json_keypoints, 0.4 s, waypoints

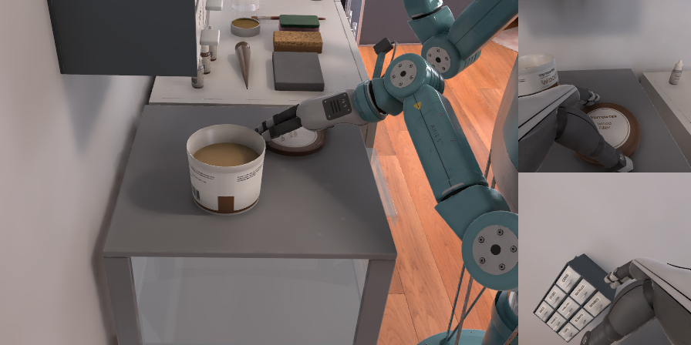R 422 -321 1202, 24 96 12, 96 -25 7, 96, tips 15 -12 123, 21 106 124, 4 106 125. L 464 -124 893, 20 -59 -78, -95 -31 -1, 96, tips 18 -3 126, 24 -125 114, 4 -129 119. Camera 569 727 1413, -3 -81 -58, -100 2 3
{"right": {"points": [392.9, -436.2, 1187.5, 366.4, -306.0, 1197.5, 478.2, -335.5, 1206.2], "thumb": [15.0, -12.0, 123.1], "index": [21.2, 105.6, 124.3], "middle": [4.0, 106.3, 125.3]}, "left": {"points": [440.0, -52.4, 986.9, 409.1, -141.7, 893.0, 519.3, -105.8, 894.0], "thumb": [17.5, -3.2, 126.4], "index": [23.5, -125.3, 114.1], "middle": [4.5, -129.4, 119.5]}}

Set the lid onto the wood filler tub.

{"right": {"points": [393.0, -436.3, 1187.6, 366.5, -306.1, 1197.6, 478.3, -335.6, 1206.3]}, "left": {"points": [440.0, -51.4, 1001.2, 410.0, -140.4, 907.5, 517.6, -104.9, 907.8], "thumb": [11.7, -18.4, 127.4], "index": [23.5, -125.5, 114.5], "middle": [4.9, -112.6, 126.2]}}
